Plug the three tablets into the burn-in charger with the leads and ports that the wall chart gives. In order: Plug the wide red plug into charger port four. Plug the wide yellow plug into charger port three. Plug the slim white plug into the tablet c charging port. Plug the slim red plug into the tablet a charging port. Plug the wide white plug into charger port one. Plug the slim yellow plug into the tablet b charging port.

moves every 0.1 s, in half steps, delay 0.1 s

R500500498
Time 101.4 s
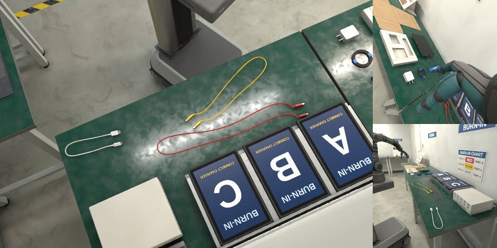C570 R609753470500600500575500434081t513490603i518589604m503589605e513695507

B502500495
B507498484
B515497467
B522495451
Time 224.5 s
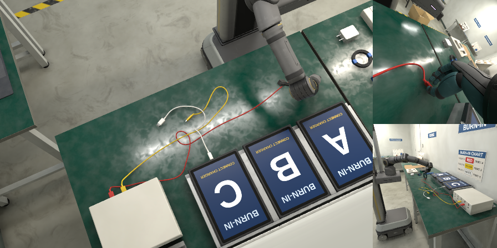C570 R594819398505600495567500574013t513527604i520552606m505553605e547746446

Rt500501500i500499500m500499500
Rt500499500m500499500
R500506498t500498501
R500506498500500502500t500501500i500498500m500498500
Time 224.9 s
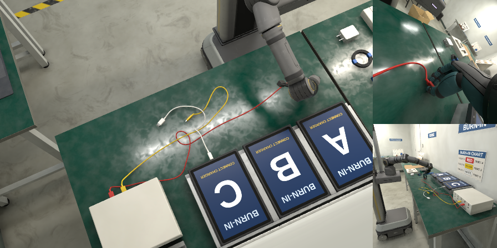C570 R594820399506600495567500574011t513527605i520551605m505551605e547746446

Rt500505500i500495500m500495500
Ri500495500
Rt500505500i500494500m500495500
Rt499500500i500493499m500499500
R496508498t501509497i499493498m500496498
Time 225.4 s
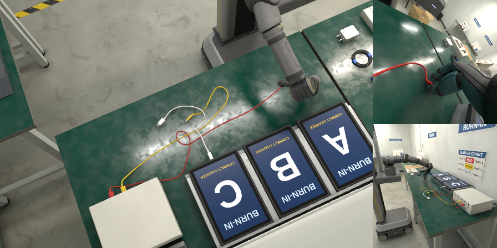C570 R595820399505600495568500574005t513531605i521548607m505548606e547746446

Rt502519492i497490495m499491495
Rt504527486i496487493m499488493
Rt503526487
R498504496i497486494m499488493
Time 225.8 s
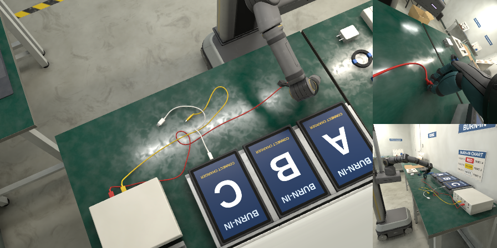C570 R594820399505600495568500574001t513534604i520547605m505547605e547746446

R498500496t503523489i497485494
R498494496
R500488498
R500476500
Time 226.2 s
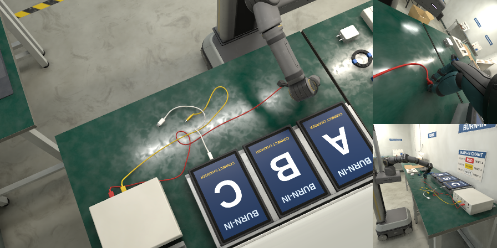C570 R594820398505600495567501574001t513533604i517548606m501545604e547746446

R500462500
R500446500t502524488i500484493m504490495
R500436498
R500448498
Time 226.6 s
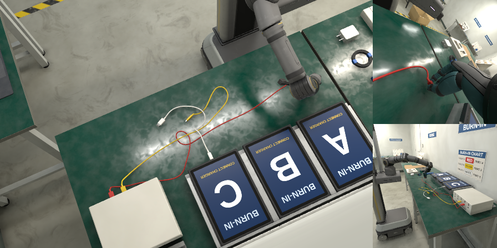C570 R594815398505600495567501574001t513533604i520547606m504546605e547742447

R500466500
R500486500i494489495m496486493
hold
hold
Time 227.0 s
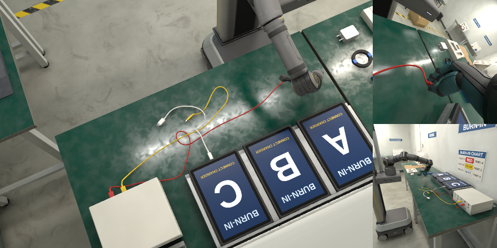C570 R594809398505600495567501574000t511533604i522544605m507549606e547740448

Rt506524488m497485491
hold
R500498500498500502500t507526487i497488494m497484491
R502496500489504509500t507527486i497487494
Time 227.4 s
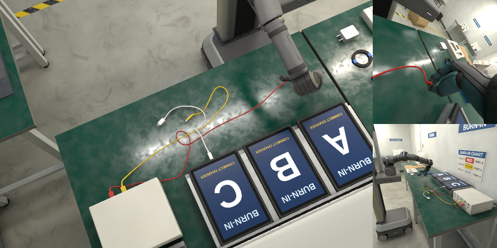C570 R594809398505600495567501574000t511533604i520545605m509548605e547740448

R504492500479508519500
R506490500468510528500m496484491
R506490498464512534500
R508492496460512536500
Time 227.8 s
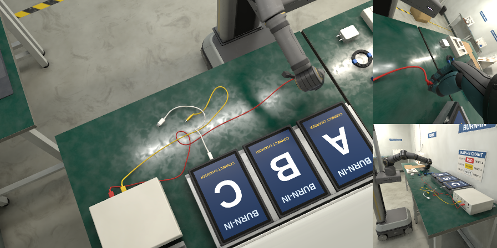C570 R594809398495599485569514571001t511533604i519546605m507547605e547732451

R508496496460512536500
R508498494460512536500
R508498494460512536500
R511500491460512534500
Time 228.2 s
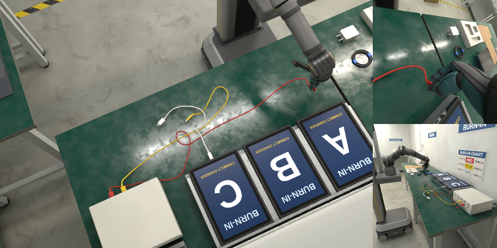C570 R595808397475591466568541561001t512533604i519546605m508547605e553723455

R511500491460512534500t507528485m496484490
R511502489460512536500
R511502489460514536500
R511504489460514536500e569480512
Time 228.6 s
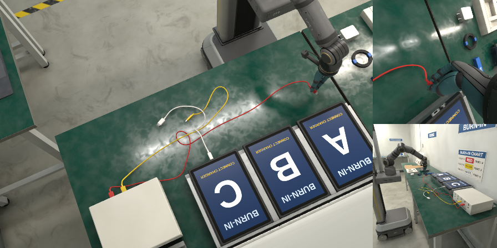C570 R596808395457576451562564546001t513533604i519546605m507547604e562716458

R509506488460514536500
R509508488460512536500
R509508488460512536500m497486492
R509510488460512536500
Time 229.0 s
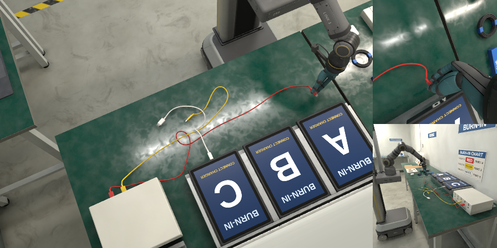C570 R596808393441556442551582527001t514533604i519547606m507546604e572715459

R509510488460512536500
R509512488460512536500
R509514486460512536500
R509518484462512534500
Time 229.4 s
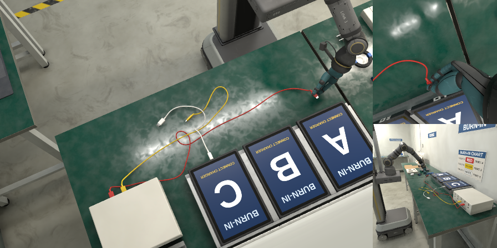C570 R597809391429532437536593507001t515533604i519547606m507545604e584718458

R509520482466510530500
R507516486477508521500
R504510492485504513500
Rt502529485
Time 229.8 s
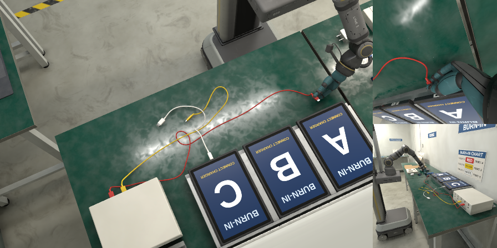C570 R598812389423511438521597490001t515533604i518547606m507545604e592725456

hold
hold
hold
R498500492512504507500
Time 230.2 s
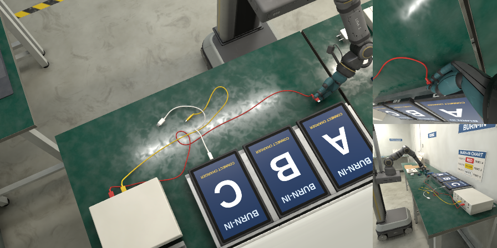C570 R598812388422508438519597488001t515533604i518547606m507545604e592725456

R497500486521508515500
R495502480531512522500
R495502476537514526500
R495502476539516526500t501529485
